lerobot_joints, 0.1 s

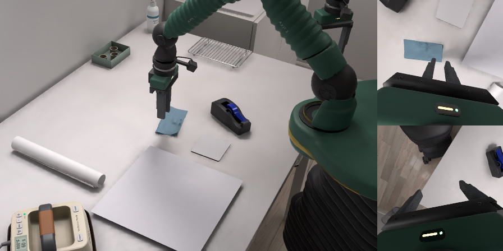R joints -27 13 5 113 -2 54 33, 381 3 222, 0 0 -100, 0 100 0, 110. L joints 41 41 -7 97 7 43 0, 385 534 87, 0 0 -100, -78 63 0, 28. Torso joints 643. Base. Camera -776 900 991, 73 -28 -62, -32 -94 5
{"right_j1.pos": -27.1, "right_j2.pos": 13.2, "right_j3.pos": 5.3, "right_j4.pos": 112.9, "right_j5.pos": -1.5, "right_j6.pos": 54.0, "right_j7.pos": 33.2, "right_grip.pos": 100, "left_j1.pos": 40.6, "left_j2.pos": 41.1, "left_j3.pos": -7.4, "left_j4.pos": 96.6, "left_j5.pos": 7.3, "left_j6.pos": 42.6, "left_j7.pos": -0.4, "left_grip.pos": 25, "t1.pos": 643.1, "forward.pos": 0.0, "left.pos": 0.0, "turn_left.pos": 0.0}

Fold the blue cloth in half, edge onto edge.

{"right_j1.pos": -27.1, "right_j2.pos": 13.1, "right_j3.pos": 5.3, "right_j4.pos": 112.9, "right_j5.pos": -1.5, "right_j6.pos": 54.0, "right_j7.pos": 33.2, "right_grip.pos": 100, "left_j1.pos": 40.8, "left_j2.pos": 41.3, "left_j3.pos": -7.2, "left_j4.pos": 97.4, "left_j5.pos": 7.8, "left_j6.pos": 41.7, "left_j7.pos": -0.4, "left_grip.pos": 25, "t1.pos": 643.0, "forward.pos": 0.1, "left.pos": 0.1, "turn_left.pos": 0.0}
